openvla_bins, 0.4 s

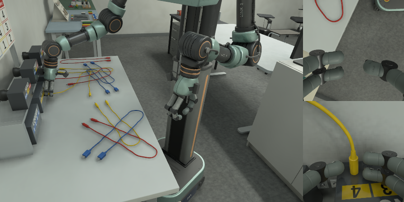R -515 -35 1060, -24 88 41, 31 47 -83, 22, tips 0 -21 130, 12 19 130, -12 19 130. L 97 50 703, -11 87 48, 74 -24 62, 23, tips 0 21 130, 12 -20 131, -12 -20 131. Base. Camera 580, 5 -85 -53

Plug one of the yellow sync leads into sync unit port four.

129 129 128 130 127 133 39 128 132 128 128 124 128 128 125 128 128 128 128 128 128 128 47 128 128 128 128 128 128 128 128 128 128 128 128
